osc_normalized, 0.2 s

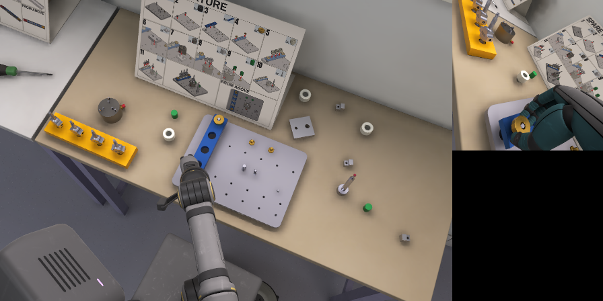R 294 170 64, -1 0 -100, 82 57 -1, 20, tips 13 23 104, 18 56 105, 3 55 105. Base. Camera 9 -63 1126, 34 16 -93, 44 -90 1

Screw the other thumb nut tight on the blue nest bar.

[0.000, 0.000, -0.006, 0.000, 0.001, -0.488, 0.86, 0.000, 0.000, 0.000, 0.000, 0.000, 0.000, 0.000, 0.000, 0.000, 0.000, 0.000, 0.000]
